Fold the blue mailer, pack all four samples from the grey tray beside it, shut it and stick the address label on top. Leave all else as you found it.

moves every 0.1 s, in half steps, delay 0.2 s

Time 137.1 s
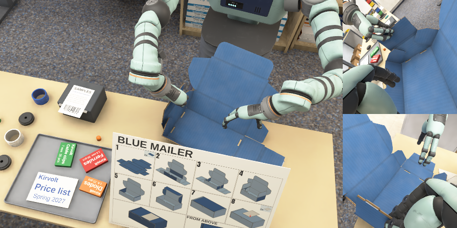C557 R508704392497589545585526454000t514525603i517534603m504535603e494671452 L558705371500600500600500491081t513511603i518411604m504410605e635688408

hold
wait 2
R502492514493498503500 L496480502500492500500t500493501i500505501m499503500
R503488527488498507500 L489466500500484500500t500487501i500513501m499509500
R503488532486498508500 L487460501500482500500t500484501i500516501m500513500
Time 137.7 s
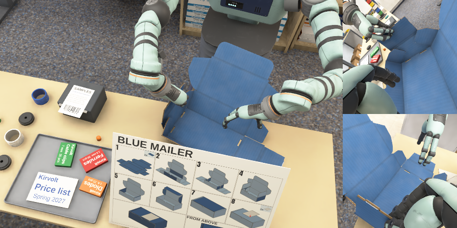C557 R508704392497589545585526454000t514525603i517534603m504535603e494671452 L558705371500600500600500491081t513511603i518411604m504410605e635688408

R501488528485498506500 L489462500500482500500t500488500i500512500m500513500
R504490524485498506500 L488466498498482501500t500494500m500511500
R507492521485498506500 L488468497498482501500t500494500i500505500m500502500
R506492519488496507500 L487468495500482500500t501482499i499511500m500504500
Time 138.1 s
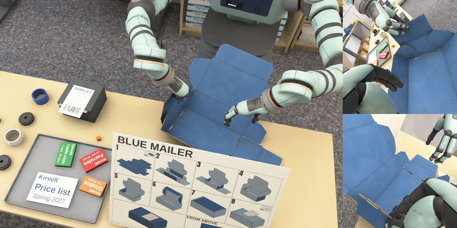C557 R508702397491593536584526453000t514525603i517534603m504535603e481674459 L556698370500600500600500504058t513495604i518427605m503423605e634683407

R508492518488496507500 L483468496500482500500t500499500i500500501
R506494515485496506500 L480470498500482500500
R505494513485496506500 L478470499498482501500t499508500i500495500
R507494512487496505500 L478470499498480501500
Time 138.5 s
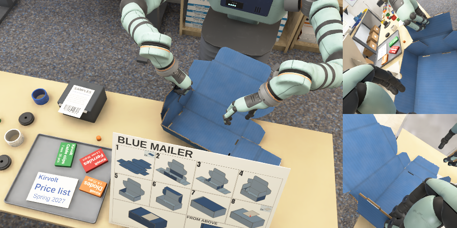C557 R509701400485596525584526452000t515525603i517534603m504535603e474675463 L552691369500600500598500518039t513484604i518435605m503429605e631678407

R508496509487496505500 L475470498500480500500
R506496508485496506500 L473474498500480500500
R506494508485496506500 L476478499498480501500
R507494510485496506500 L480482498498480501500
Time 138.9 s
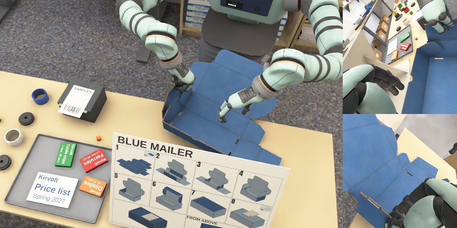C557 R510701402480597514584525452000t515525603i517534602m504534603e471676466 L546685368500600500595500532049t512491604i518430605m503430605e626673407

R507496512485496506500 L481488495498482501500
R505498511485496506500 L482494494498484501500
R505498511483496507500 L485502495500488500500
R505500511482494508500 L487508495500490500500
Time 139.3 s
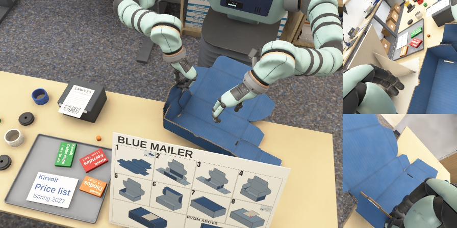C557 R511700403475597504585523452000t515525603i517534603m504534603e468678469 L542682366500600500590500544049t512491604i518430605m503430605e621669408

R505502511482494508500 L491512493498490501500
R502504510483496507500 L493516494498490501500
R502506510483496507500 L496520495500490500500
Rt503535481i497482488m501490492 L498512496
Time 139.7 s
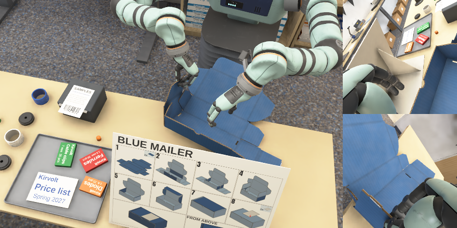C557 R512700405469594488585521452000t515525603i517534602m504534603e465680472 L538684364500600499585500553049t512491604i518430605m503430605e618669409

R501502502 L502502499501498502500
L503498501
hold
Ri497481487
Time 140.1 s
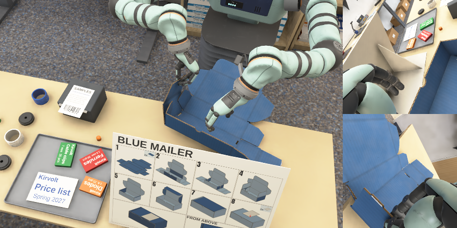C557 R512701405467592481585521452000t515526603i517535603m504534603e464681474 L537687363500600500582500557049t512491604i518430605m503430605e618671409

hold
hold
L503496503
hold
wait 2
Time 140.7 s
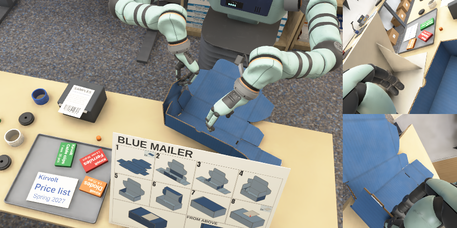C557 R512701405467592481585521452000t515526603i517535603m504534603e464681474 L537687363499600500582501557049t512491604i518430605m503430605e618671408

R500496500
R499490498498500501500
R499490498496498502500 L501496502
R502494499494498502500 L501494502500502500500
R502496499491496504500 L499494503
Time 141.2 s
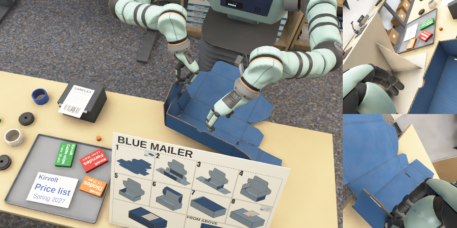C557 R511700405467592480585521452000t515526603i517535603m504534603e464681474 L537687363499600500582500557049t512491604i518430605m503430605e618671408

R498496496490494507500 L498494501498504501500
R497496493490494507500t502534481 L496492495
R496498491490494507500 L494490492500504500500
R495500489490494507500 L493488490500504500500
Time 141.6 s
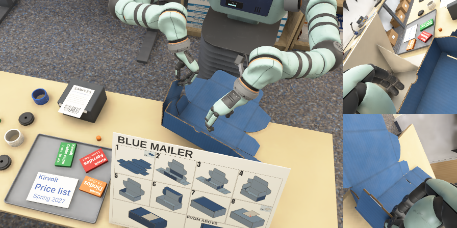C557 R511700404465590474586521454000t515526603i517535603m504534602e464682474 L537687363499600499583501556049t512491604i518430605m503430605e617671409

R495500487490494507500 L493488488500504500500
R493500483488494507500 L489488485500504500500
R491500484490494507500 L490488487498504501500
R494500492493498503500 L495492493
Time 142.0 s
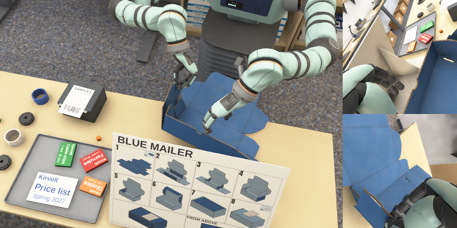C557 R509700400462586466588521456000t515526603i517535603m504534602e464684474 L535685360499600500585500553049t512491604i518430605m503430605e612668410

R501498497496500502500
R503496501
hold
hold
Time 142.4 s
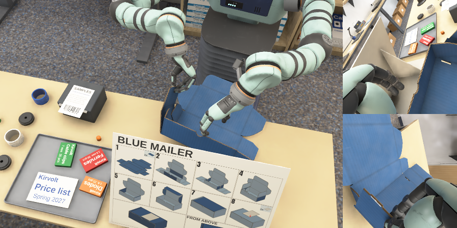C557 R508700398461583460588521458000t515526603i517535603m504534602e464686474 L533684358499600500586501552049t512491604i518430605m503430605e608666411

hold
R502496504 L502498506
R503494503t501534482
R503494503
hold
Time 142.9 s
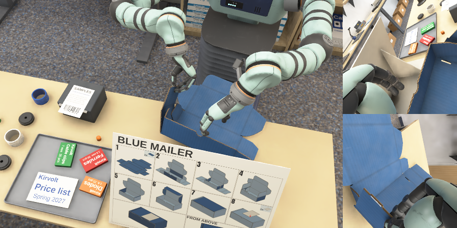C557 R508700398461583460588521458000t515526603i517535603m504534602e464686474 L533684358499600499586501552049t512491604i518430605m503430605e608667411

hold
L500528500500502500500
R501496502500500500500 L498560494
L499564494500504500500
L504552498
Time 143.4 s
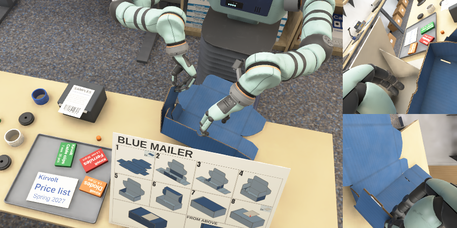C557 R508700398461583460588521458000t515526603i517535603m504534602e464686474 L533686357499600499586501551049t512491604i518430605m503430605e609668411

R502498506496500502500 L504528505499502503500
R503500507491498504500 L504508509496502506500
R505506513487498505500 L508498518495500509500
R508512518485498506500 L514492527495500509500
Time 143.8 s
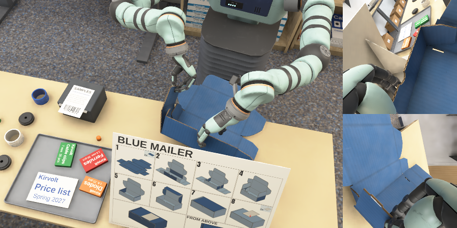C557 R508700398461583460588521458000t515526603i517535603m504534602e464686474 L532698356499600499587502549049t512491604i518430605m503430605e610675410

R509512522483498505500 L518492532496500510500
R510512524483498505500 L517492536496500510500
R508512523483498507500 L517494536494500511500
R508512523484498509500 L516496532494500511500
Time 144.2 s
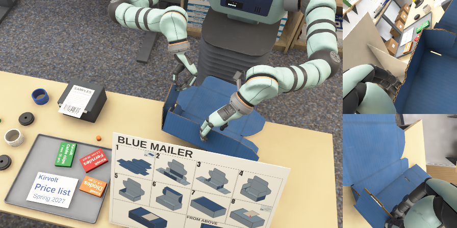C557 R509702401458576450588520457000t515526603i517535603m504534602e461690478 L534697361492600495586510549049t512491604i517430605m503430605e620680408

R509514522484500509500 L514498529496502510500
R509512520483500507500t501534481i497480486m501491493 L514498527496502510500
R510512518483500507500 L514500527496500510500e533514501
R509514516484500509500 L514500529496500510500
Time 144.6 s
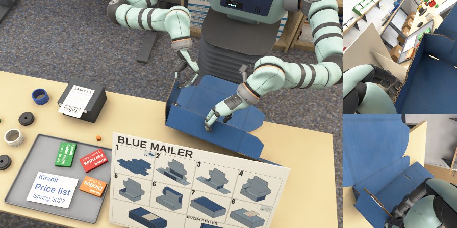C557 R511705405455567441587519455000t515526603i517535603m504534602e459695483 L537697368484598490585519548049t512491604i517430605m503430605e630684407

R509514516484500509500 L514500529494500511500
R509512516485500506500 L512500528494500511500
R507506510491500504500 L506500519i501501500
hold
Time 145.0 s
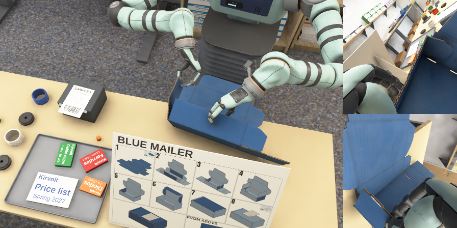C557 R512708408451556433586519453000t514526603i517535603m504534602e459701486 L540697373475596485583529548049t512491604i517429605m503430605e638688408

hold
R501498502
hold
hold
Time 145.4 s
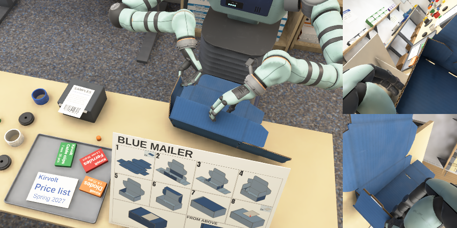C557 R513709410451553431586518452000t514526603i517535603m504534602e459703487 L541697375473595484582532547049t512492604i518430605m503430605e641689408

hold
L500498500
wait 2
Li499500500
hold
R506502504496502502500 L503498507
R515506509492502506500 L507500517
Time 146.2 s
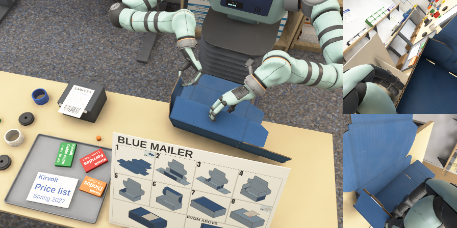C557 R513709410451553431586518452000t514526603i517535603m504534602e459703487 L541697375473595484582531547049t512492604i518430605m503430605e640689408

R519510514486504508500 L510502524
R521510513485504506500 L508502525501500497500
R518510512485502506500 L508502523
R516510513485502506500 L508502523i501500500
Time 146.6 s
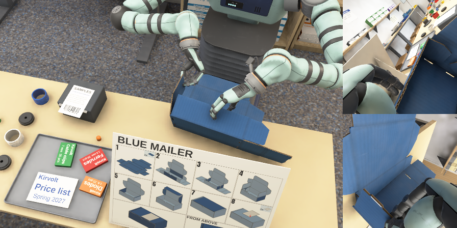C557 R515711411448547429584518450000t514526603i517535603m504534602e461707487 L542698378473595484582532547049t512492604i517430605m503430605e642690409

R516512513485504506500 L510502524503500497500
R515512511485502506500 L510502524i501501500
R510514509485502506500 L509504520503502497500
R509514507487502505500 L509504520503502497500
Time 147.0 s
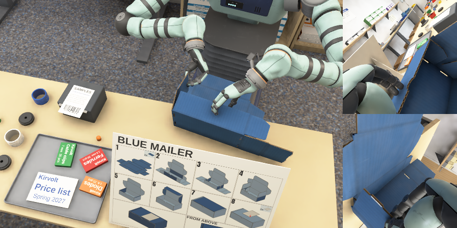C557 R519714413444537426583516446000t514526603i517535603m504534602e464714487 L543699383475596485583530548050t512492604i518429605m503430605e644689409

R508514508487502505500 L507504517
R506512508489500505500 L506504515501500497500
R505510507491500504500t500534482m501491494 L505506511
R502506506493500503500 L504508509
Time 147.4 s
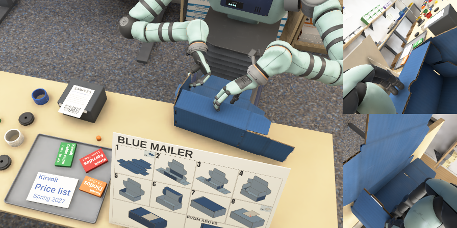C557 R521717415441527423581514443000t514526603i517535603m504534602e466720490 L545700387476596486584528547050t512492604i518430605m503429605e646689409

R504504505494498502500 L503508507
L502508504i499500500m501502501
hold
hold
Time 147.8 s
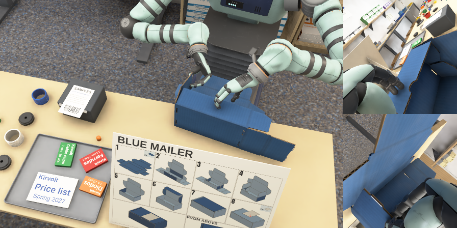C557 R521719416441521422581513443000t514526603i517535603m504535603e466722493 L546701389476596486584528547050t512492604i518429605m503428604e647689409

Rt499519493i498489494m501495497 L498510501i500501500m500503502
Rt501500500i500499500m500499500 L498512501
R498496501t500499500i500501500m500501500 Lm500504502
R496498502t499499499i500501500m500502499 L500514500
R491498510499492492500t499499499i500502500m500503499
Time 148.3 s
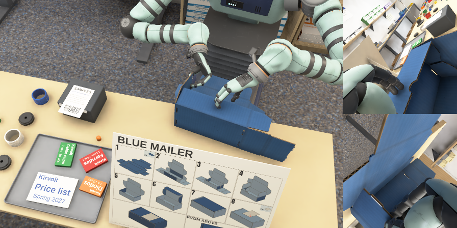C557 R521719416442521421581513443000t515525604i517536603m504535603e466722493 L546701389476596486583528547050t512492604i517430605m503428605e647690409

R484498518497482482500t499499500i500502501m500503500 L499514498
R473498522498478481500t499494501i500515502m500514502 Lm500504502
R463502525502476484500t499490501i500519502m500521503
R451502523506474489500t499486501i500520501m500522502
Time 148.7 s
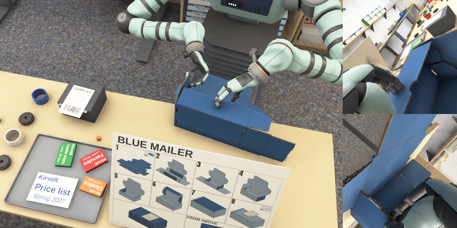C557 R520719418448523418585506448003t514522603i517539604m504538602e461719498 L546701389475596485583529547050t512492604i518430605m504429605e648690410

R443500524510472493500t499484500i500521499m500523500 Lm500504502
R438498522511470495500t500483500i500524498m500520500
R434496519510470498500t500486500i500523498m500516500
R431494516510470498500t500493500m500509500
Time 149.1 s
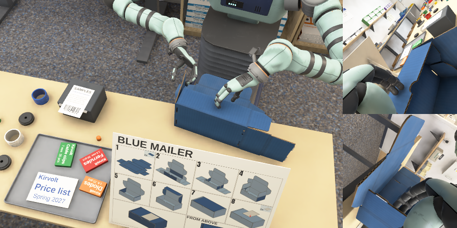C557 R511720422467531411594500465042t513508605i518562606m503564605e449701516 L546701389475596485583529547050t512492604i518430605m503429605e648690410

R431496512508470499500t500499500i500503500m500504500
R431496501506470500500t500503500i500496501m500502500 Lm501504502
R434496489508470499500t500503500
R450494474507474501500m500499500
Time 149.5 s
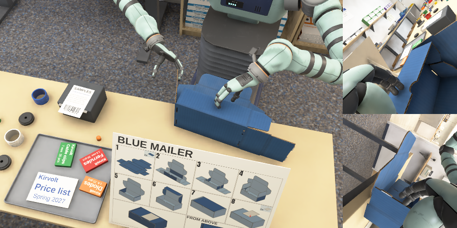C557 R497720426489537408599500488073t513496605i518584604m503580605e446679528 L546701389475596485583529547049t512492604i518430605m503429605e648690410

R470494460505478502500
R499496452504486500500 Lm500504502
R524500453503492501500
R539498468501498502500
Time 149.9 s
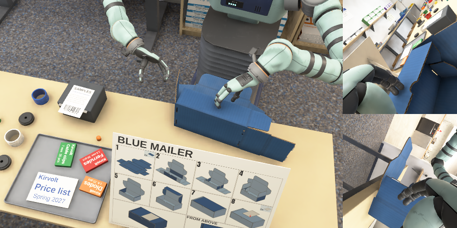C557 R487719420507541409600500508068t513499605i518580605m503580605e446672523 L546700389475596485583529547049t512492604i518430605m504430605e648690410

R545496483500504500500
R550498490
R551500492500504500500
R549498492500506500500
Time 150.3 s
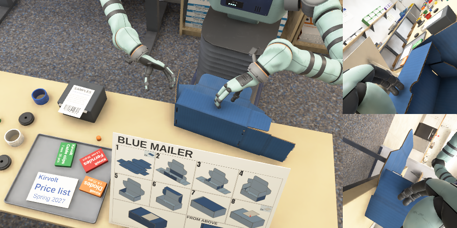C557 R494720413509542410599501510068t513499605i518580605m503580605e446674514 L546700389475596485583529547049t512492604i518430605m503430605e648690410

R547496489500510500500
R546496485500514500500
R543500484500518500500
R538502486500520500500m500502500
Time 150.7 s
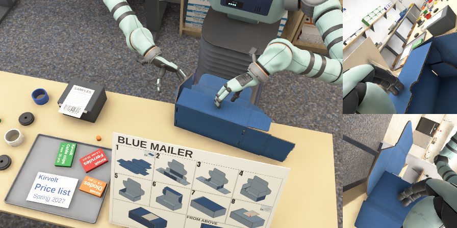C557 R504720411506542410600500507067t513499605i518580605m504578605e447674508 L546700389475596485583529547049t512492604i518430605m503430606e648690410

R531500487500520500500m500504500 Lm500503501
R525500483500524500500m500506500
R520498481500528500500m499507500 Lm501503501
R513498479502532499500
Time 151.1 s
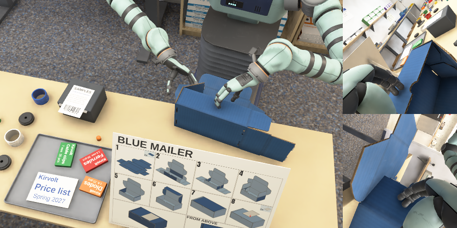C557 R512720408492542410600500491066t513499605i518580605m504576605e449672500 L546700389475596485583529547049t512492604i518430605m503430606e648690410

R505498481502530499500
R502498488500518500500
Rm499502501
Rm499501501 Lm500504501
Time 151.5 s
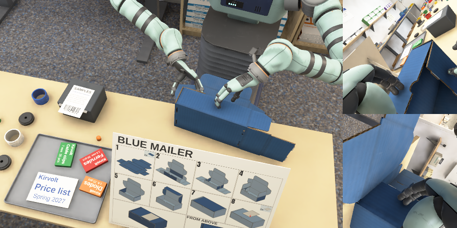C557 R514720405475543413596500472068t513499605i518580605m504581605e453672492 L546701389475596485583529547050t512492604i518430605m504429605e648690410

hold
R500500496t500502500i500496500m499498500
R504498490500502500500t500508500i500491500m500492500
R506496482500504500500t500512500i500489500m500488500
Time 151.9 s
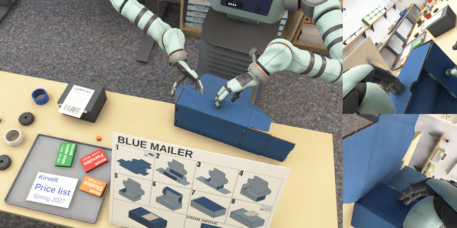C557 R514720405471542414595500467069t513499605i518580605m504581605e453672491 L546701389475596485583529547050t512492604i518430605m504429605e648690410

R506496478500506500500i500494500m500489500 Lm500505501
R501498478500506500500t500504500i500496500m499495500
R498498479500506500500t500502500i500497500m499499500 Lm501509501
R496498480500506500500t500513498i500489499m499497500 Lm502511500
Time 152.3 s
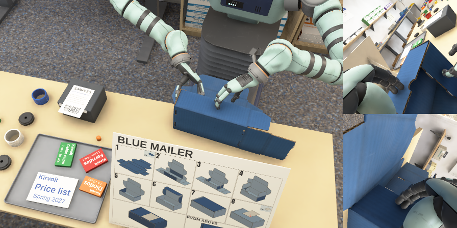C557 R516720402468542415594500465047t513510605i518569605m504570605e454673488 L546701389475596485583529547052t512492604i518430605m503425605e647690410

R492498477500506500500t501525495i500483497m499493499 Lm502512500
R491496478t500498500i500503500m499500501 Lm502513500
R491494478500502500500t499491501 Lm502514499
R489496479t499489501e507494491 Lm502515499
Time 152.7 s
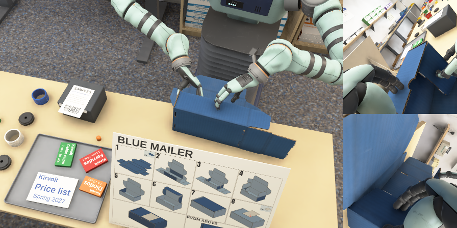C557 R515720398465543417592500461029t514520604i518556604m504566604e456673485 L546701389475596485583529547052t512492604i518430605m502425606e648690410

R492498486t498492500m499502501 Lm502516499
Rt499497500m500503501 Lm502516499
Rt500501500m500502501 Lm502517499
R497498499t500503500m500502501 Lm502518498
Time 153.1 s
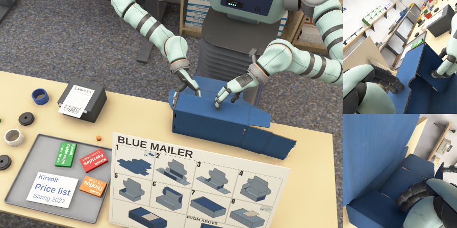C557 R513719395465543417592500461046t513508605i518567605m503567605e457672484 L546701389475596485583529547052t512492604i518430605m503425605e647690410

Rt500499500i500503500m499505501 Lm502519498
R494498496498488501500t500499500 Lm502519498
R491496493498474501500 Lm501519498
R488496492498470501500t500499500m500502500 Lm501519498
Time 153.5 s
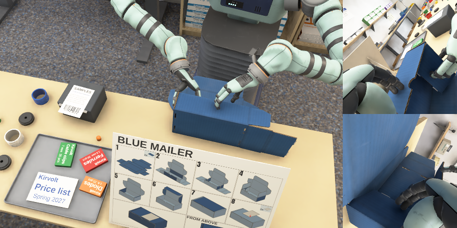C557 R513719395466542416593500462048t513509605i518569605m503571606e457672484 L546701389475596485583529547051t512492604i518430605m504427605e647690410

R491498493496470502500
R492498492498468501500m500499500 Lm500519497
R492498492500468500500m500498500
R492498492501468502500m500497500
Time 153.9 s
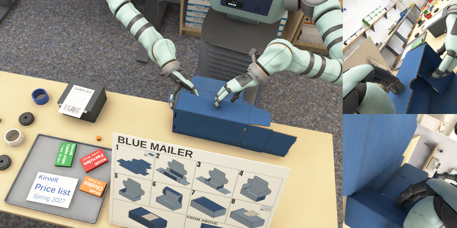C557 R512719392485540410599500484051t513508605i518570605m503574606e454672488 L546700389475596485583529547050t512492604i518430605m504428605e647690410

R492498491499468503500
R493498490500468500500m500496499
R494498492500472500500m500496499 L503516501m500518498
R496498495501482502500m500495499
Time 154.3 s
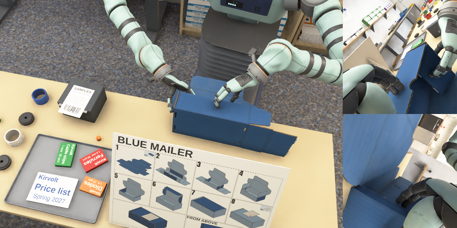C557 R512719390507540409600501508051t513508605i518570605m503574606e454675489 L546700389475596485583529547050t512492604i518430605m504429605e647690410

R497498499
Lm501519498
Rm500495500
Rt500502500i500497500m500498500 Lm501519498
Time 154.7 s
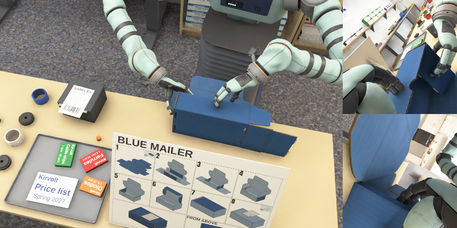C557 R512719389516541410598502519051t513508605i518570605m503572605e455676487 L546700389475596485583529547050t512492604i518430605m503429605e647690410

R498498496500504500500t500505500i500494500m500499500
R498498494499508498500m500500499
R498498494499510498500t500504500i500500501m500499500
R498500494500510500500t500504500i500501500
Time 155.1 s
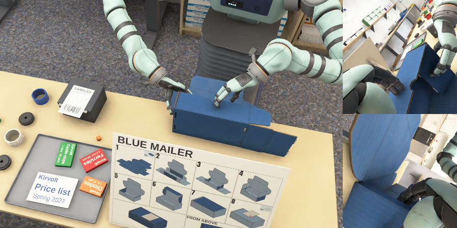C557 R511719389515541410599502517047t513511605i518568605m504573605e455676487 L546700389475596485583529547049t512492604i518430605m504429605e647690410

Rt500504500m500500501
Ri500496500m500498500
Rt500507499i500493500m500496500
Rt500504499i500495500m500497500
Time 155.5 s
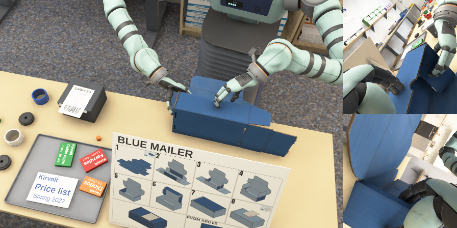C557 R511719388510540409599501512044t513515605i518570605m504574605e454677488 L546700389475596485583529547049t512492604i518430605m504429605e647690410

Rt500504499i500494499m500497499 Lm500519497
R501498497
Rm500498500
hold
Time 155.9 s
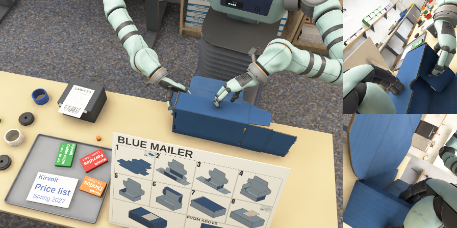C557 R511719388510540409599501512039t513517604i518567605m504571605e454677488 L546700389475596485583529547049t512492604i518430605m504429605e647690410

hold
R499498498500506500500
R496498495500516500500
R493498494500522500500t500505500i500494500m500497500
R493498494500522500500t500505500i499493500m500496500
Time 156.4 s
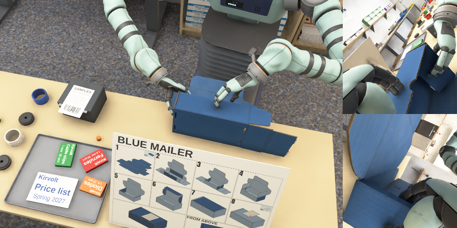C557 R510719388509540409599501510038t513518604i518567605m504571605e454676488 L546700389475596485583529547049t512492604i518430605m503429605e647690410

R495500493500522500500t500506499i499492499m500495499
R496500495500524500500t500506498i499491499m500495499
R496500495500524500500t500507498i500491499m500495499
R498498494500524500500t501506499i500492499
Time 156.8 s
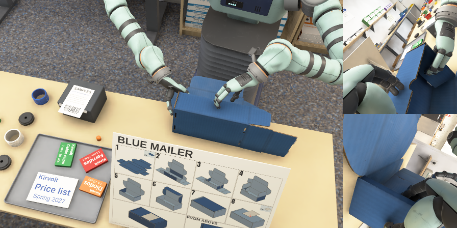C557 R509719387496540409600501496031t513523604i518564605m504568605e454675488 L546700389475596485583529547049t512492604i518430605m503430605e647690410

R498498496500518500500t501506499i500492499m500497500
Rt501506499i500492499m500496500 Lm501518497
R500500500t500507498i500492498m500496500
Rt500508498i499491498m500496500
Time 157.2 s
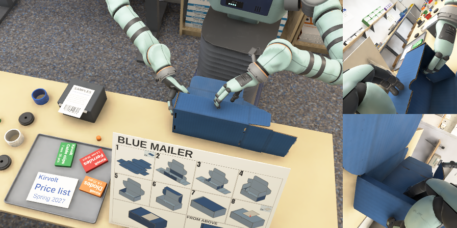C557 R507719387479540411597500478017t514530602i518557604m504562604e455673486 L546700389475596485583529547049t512492604i518430605m503430605e647690410

Rt501510497i499491498m500496499
Rt501510496i500491497m500496499
Rt501511496i500490500m500492501
Ri500481492m500483491
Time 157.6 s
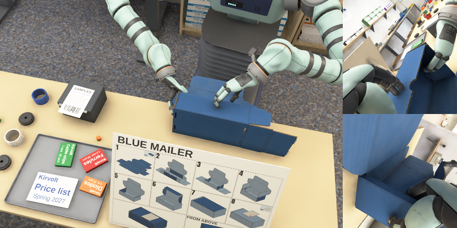C557 R507719387479540411597500477010t513533602i517554604m504557604e455673487 L546700389475596485583529547049t512492604i518430605m503430605e647690410

Ri499481492m500482490
Rt501512495m501487492 Lm500517498
Rt502514494i497487494m503490494 Lm500516498
Rt502515494
